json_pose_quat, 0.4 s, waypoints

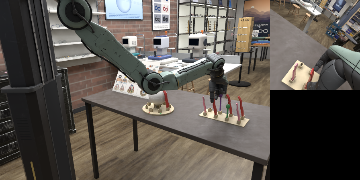R 714 340 922, -4 4 -100, 61 79 0, 21, tips 19 28 148, 20 85 150, 8 53 89, -14 48 79. Base. Camera 352 -760 1314, -8 95 -29, 100 7 -4
{"arm": {"position": [0.714, 0.340, 0.922], "rotation": [0.026, -0.324, -0.946, -0.010], "gripper": 0.021, "thumb": [0.019, 0.028, 0.148], "index": [0.020, 0.085, 0.150], "middle": [0.008, 0.053, 0.089], "ring": [-0.014, 0.048, 0.079]}, "base": [0.000, 0.000, 0.000]}

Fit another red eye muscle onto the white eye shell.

{"arm": {"position": [0.714, 0.340, 0.919], "rotation": [0.025, -0.324, -0.946, -0.011], "thumb": [0.019, 0.029, 0.148], "index": [0.019, 0.084, 0.150], "middle": [0.007, 0.053, 0.089]}}
